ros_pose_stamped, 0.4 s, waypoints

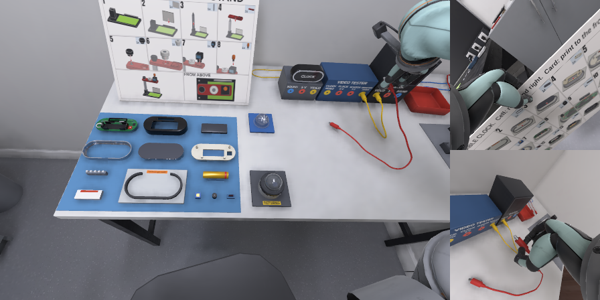R 459 -535 956, 11 -2 -99, 3 -100 2, 2, tips 16 28 90, 16 47 91, 5 38 53. L -127 631 732, -1 -1 -100, -1 -100 1, 0, tips 12 -38 103, 17 -48 105, 3 -47 105. Base. Head -14 46. Camera 178 -20 1274, 51 -17 -85, -24 -97 5
right_pose: {position: {x: 0.4590, y: -0.5347, z: 0.9556}, orientation: {x: 0.998, y: 0.015, z: 0.056, w: 0.009}}
right_gripper: {position: 0.0021}
right_thumb: {thumb_x: 0.0156, thumb_y: 0.0277, thumb_z: 0.0903}
right_index: {index_x: 0.0155, index_y: 0.0471, index_z: 0.0913}
right_middle: {middle_x: 0.0052, middle_y: 0.0377, middle_z: 0.0531}
left_pose: {position: {x: -0.1272, y: 0.6311, z: 0.7317}, orientation: {x: 1.000, y: -0.003, z: -0.003, w: 0.006}}
left_gripper: {position: 0.0000}
left_thumb: {thumb_x: 0.0124, thumb_y: -0.0382, thumb_z: 0.1033}
left_index: {index_x: 0.0166, index_y: -0.0479, index_z: 0.1045}
left_middle: {middle_x: 0.0034, middle_y: -0.0474, middle_z: 0.1049}
base: {forward: 0.0000, left: 0.0000, turn_left: 0.000}
head: {pan: -0.250, tilt: 0.798}

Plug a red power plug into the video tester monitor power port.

right_pose: {position: {x: 0.4930, y: -0.5558, z: 0.8813}, orientation: {x: 0.994, y: -0.088, z: 0.057, w: 0.009}}
right_gripper: {position: 0.0000}
right_thumb: {thumb_x: 0.0168, thumb_y: 0.0336, thumb_z: 0.0880}
right_index: {index_x: 0.0165, index_y: 0.0419, index_z: 0.0888}
left_pose: {position: {x: -0.1271, y: 0.6310, z: 0.7327}, orientation: {x: 1.000, y: -0.003, z: -0.003, w: 0.005}}
left_thumb: {thumb_x: 0.0140, thumb_y: -0.0622, thumb_z: 0.0894}
left_index: {index_x: 0.0169, index_y: -0.0291, index_z: 0.0947}
left_middle: {middle_x: 0.0039, middle_y: -0.0391, middle_z: 0.1007}
base: {forward: 0.0000, left: 0.0001, turn_left: 0.000}
